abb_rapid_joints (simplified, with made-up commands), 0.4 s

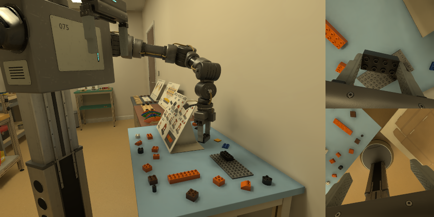R joints 142 21 -109 131 -58 37 -158, 363 -132 486, 0 0 -100, 0 -100 0, 110. L joints 80 29 -102 85 -72 -7 -49, 542 239 131, 0 0 -100, 26 96 0, 63. Torso joints 923. Camera 657 -508 439, -38 90 -23, 93 38 -3
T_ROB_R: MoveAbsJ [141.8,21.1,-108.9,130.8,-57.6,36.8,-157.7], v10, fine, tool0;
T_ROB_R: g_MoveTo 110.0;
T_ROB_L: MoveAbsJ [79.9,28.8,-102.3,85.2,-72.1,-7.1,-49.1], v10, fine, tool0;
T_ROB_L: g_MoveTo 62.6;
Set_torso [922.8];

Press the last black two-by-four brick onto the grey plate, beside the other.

T_ROB_R: MoveAbsJ [141.7,21.0,-109.0,130.7,-57.6,36.7,-157.7], v10, fine, tool0;
T_ROB_L: MoveAbsJ [78.8,25.5,-102.6,65.5,-70.1,-1.9,-33.3], v200, fine, tool0;
T_ROB_L: g_MoveTo 51.6;
Set_torso [923.7];
